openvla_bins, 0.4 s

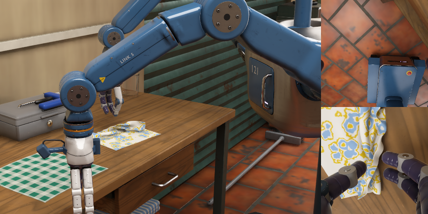R -155 9 1638, -1 96 28, -56 -24 79, 19, tips 0 -19 145, 12 17 146, -12 19 146. L -166 193 1065, -1 96 29, -22 -29 93, 126, tips 0 75 145, 12 -74 147, -12 -74 147. Camera 567, 1 -96 -29

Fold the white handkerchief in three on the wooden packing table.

121 136 139 82 142 102 29 128 129 129 128 128 129 128 127 128 128 128 128 128 128 128 255 128 128 128 128 128 128 128 128 128
